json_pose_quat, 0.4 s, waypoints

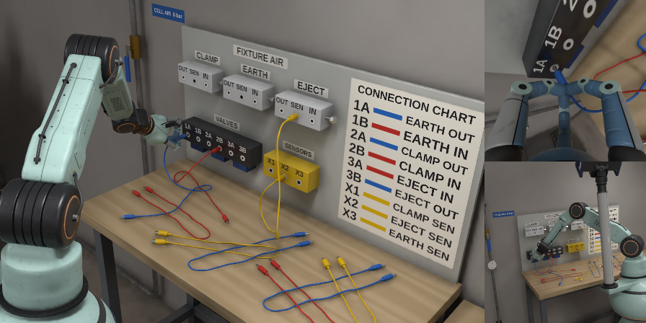R 622 392 133, 81 10 -58, -58 -3 -82, 1, tips 0 -7 131, 8 4 132, -8 3 134. Base. Camera -397 -860 880, 64 61 -46, 69 -72 0
{"arm": {"position": [0.622, 0.392, 0.133], "rotation": [0.351, -0.653, 0.602, -0.296], "gripper": 0.001, "thumb": [0.000, -0.007, 0.131], "index": [0.008, 0.004, 0.132], "middle": [-0.008, 0.003, 0.134]}, "base": [0.000, 0.000, 0.000]}

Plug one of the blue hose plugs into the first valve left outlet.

{"arm": {"position": [0.622, 0.390, 0.134], "gripper": 0.000, "thumb": [0.000, -0.004, 0.129], "index": [0.001, 0.000, 0.127], "middle": [0.002, -0.001, 0.128]}}
